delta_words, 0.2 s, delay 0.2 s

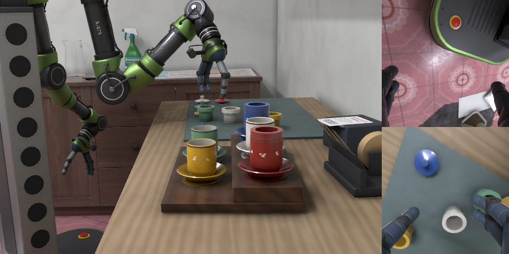R 64 210 1352, 0 100 0, -53 0 85, 73, tips 0 -46 145, 12 44 146, -12 45 146. L -509 630 1859, -15 95 -26, -55 -30 -78, 126, tips 0 75 145, 12 -74 147, -12 -74 147. Base. Camera 1114, -1 23 97, 100 3 0

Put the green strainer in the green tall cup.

R left 22 down 19 away 85 tipaway 1 ccw 6 open 1t500500500i500500500m500500500 L tipaway 0 B500500500
